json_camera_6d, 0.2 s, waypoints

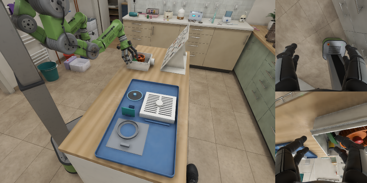R -43 -243 1077, 39 86 32, 53 -50 69, 76, tips 18 -46 147, 18 46 147, -18 45 147, -18 -45 147. L -449 -382 1268, -1 77 64, 65 49 -58, 126, tips 18 74 147, 18 -74 147, -18 -74 147, -18 74 147. Base. Camera 581, 1 -77 -64
{"right": {"position": [-0.043, -0.243, 1.077], "rotation": [-0.752, 0.104, 0.651, 0.529, -0.495, 0.689], "gripper": 0.076, "thumb": [0.018, -0.046, 0.147], "index": [0.018, 0.046, 0.147], "middle": [-0.018, 0.045, 0.147], "ring": [-0.018, -0.045, 0.147]}, "left": {"position": [-0.449, -0.382, 1.268], "rotation": [0.756, -0.411, 0.509, 0.654, 0.491, -0.576], "gripper": 0.126, "thumb": [0.018, 0.074, 0.147], "index": [0.018, -0.074, 0.147], "middle": [-0.018, -0.074, 0.147], "ring": [-0.018, 0.074, 0.147]}, "base": [0.000, 0.000, 0.000]}

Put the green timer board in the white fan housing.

{"right": {"position": [-0.040, -0.246, 1.074], "rotation": [-0.793, 0.077, 0.604, 0.517, -0.440, 0.734], "gripper": 0.076, "thumb": [0.018, -0.046, 0.147], "index": [0.018, 0.046, 0.147], "middle": [-0.018, 0.046, 0.147], "ring": [-0.018, -0.046, 0.147]}, "left": {"position": [-0.449, -0.382, 1.267], "rotation": [0.756, -0.412, 0.508, 0.654, 0.491, -0.576], "gripper": 0.126, "thumb": [0.018, 0.074, 0.147], "index": [0.018, -0.074, 0.147], "middle": [-0.018, -0.074, 0.147], "ring": [-0.018, 0.074, 0.147]}, "base": [0.000, 0.000, 0.000]}
